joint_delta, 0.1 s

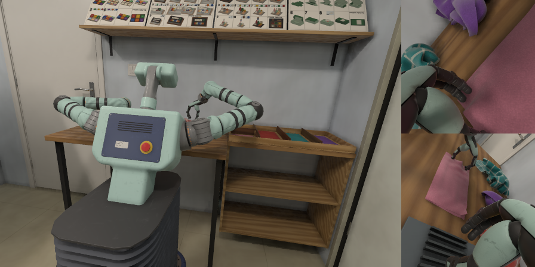R joints 113 82 -56 115 139 -81 17, 511 -133 932, 0 1 -100, 35 94 1, 35, tips 13 16 104, 17 63 105, 3 63 105. L joints 85 96 -49 135 93 -86 93, 534 257 813, 0 0 -100, -100 0 0, 56, tips 13 -4 104, 18 -75 105, 4 -71 105. Torso joints 52. Base. Camera -637 -341 1158, 95 13 -27, 15 -99 6

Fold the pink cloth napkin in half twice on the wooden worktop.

R500500500500500500500501t500500500m500500500 L499496499496497500498507t500503500i500500501m500495501 B500500500
